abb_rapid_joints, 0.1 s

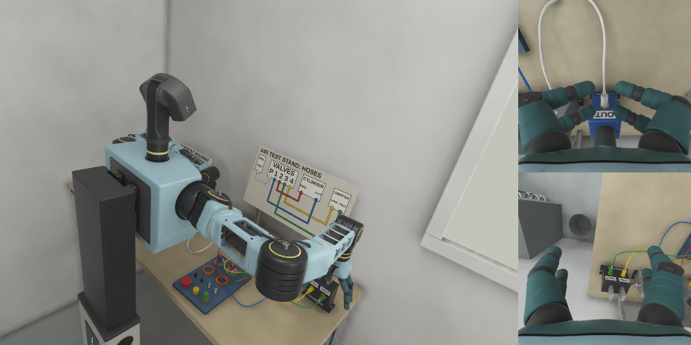R joints 66 108 -71 112 -85 84 83, 323 -507 218, -1 0 -100, -21 98 0, 112, tips 19 -66 131, 19 66 131, -19 66 131, -19 -66 131. L joints 84 46 -106 117 75 -73 -17, 394 144 97, 3 0 -100, 2 100 0, 22, tips 19 19 109, 19 -19 109, -19 -19 109, -19 19 109. Torso joints 830. Base. Camera -380 -732 856, 72 57 -39, 66 -73 15
T_ROB_R: MoveAbsJ [66.4,108.2,-71.4,112.2,-84.7,83.9,82.9], vmax, fine, tool0;
T_ROB_R: g_MoveTo 111.7;
T_ROB_R: Set_thumb [18.6,-66.0,131.0];
T_ROB_R: Set_index [18.6,65.9,131.0];
T_ROB_R: Set_middle [-18.6,65.9,131.2];
T_ROB_R: Set_ring [-18.6,-65.9,131.2];
T_ROB_L: MoveAbsJ [84.2,46.4,-106.4,117.5,74.6,-73.1,-16.8], vmax, fine, tool0;
T_ROB_L: g_MoveTo 22.1;
T_ROB_L: Set_thumb [18.6,19.3,109.3];
T_ROB_L: Set_index [18.6,-19.0,109.1];
T_ROB_L: Set_middle [-18.6,-19.2,109.1];
T_ROB_L: Set_ring [-18.6,19.3,109.1];
Set_torso [830.0];
Set_base [0.0,0.0,0.0];

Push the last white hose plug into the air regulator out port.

T_ROB_R: MoveAbsJ [66.4,108.1,-71.4,112.2,-84.7,83.9,82.9], vmax, fine, tool0;
T_ROB_R: g_MoveTo 111.2;
T_ROB_R: Set_thumb [18.6,-66.0,130.7];
T_ROB_R: Set_index [18.6,65.8,131.1];
T_ROB_R: Set_middle [-18.6,65.8,131.3];
T_ROB_R: Set_ring [-18.6,-65.6,131.3];
T_ROB_L: MoveAbsJ [85.0,46.7,-105.8,118.2,75.8,-74.3,-16.9], vmax, fine, tool0;
T_ROB_L: g_MoveTo 22.5;
T_ROB_L: Set_thumb [18.6,19.4,109.5];
T_ROB_L: Set_index [18.6,-19.0,109.0];
T_ROB_L: Set_middle [-18.6,-19.8,109.4];
T_ROB_L: Set_ring [-18.6,20.0,109.4];
